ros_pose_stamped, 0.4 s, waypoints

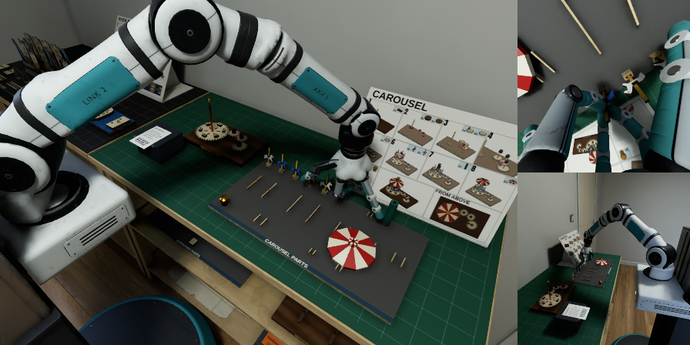R 612 -395 54, 14 0 -99, 99 -2 14, 3, tips 0 -9 133, 112 -36 129, 7 8 135, -6 7 135, -112 -37 129. Base. Camera -31 -570 644, 61 45 -65, 60 -80 1
pose: {position: {x: 0.6123, y: -0.3953, z: 0.0537}, orientation: {x: 0.713, y: 0.697, z: 0.050, w: 0.051}}
gripper: {position: 0.0034}
thumb: {thumb_x: 0.0000, thumb_y: -0.0093, thumb_z: 0.1334}
index: {index_x: 0.1123, index_y: -0.0363, index_z: 0.1292}
middle: {middle_x: 0.0065, middle_y: 0.0077, middle_z: 0.1347}
ring: {ring_x: -0.0065, ring_y: 0.0073, ring_z: 0.1346}
little: {little_x: -0.1124, little_y: -0.0367, little_z: 0.1295}
base: {forward: 0.0000, left: 0.0000, turn_left: 0.000}

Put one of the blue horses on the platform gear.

pose: {position: {x: 0.6125, y: -0.3953, z: 0.0581}, orientation: {x: 0.713, y: 0.697, z: 0.050, w: 0.051}}
gripper: {position: 0.0000}
thumb: {thumb_x: 0.0000, thumb_y: -0.0017, thumb_z: 0.1262}
index: {index_x: 0.1059, index_y: -0.0342, index_z: 0.1346}
middle: {middle_x: 0.0008, middle_y: 0.0006, middle_z: 0.1267}
ring: {ring_x: -0.0007, ring_y: 0.0004, ring_z: 0.1263}
little: {little_x: -0.1059, little_y: -0.0346, little_z: 0.1349}
base: {forward: 0.0000, left: -0.0001, turn_left: 0.000}
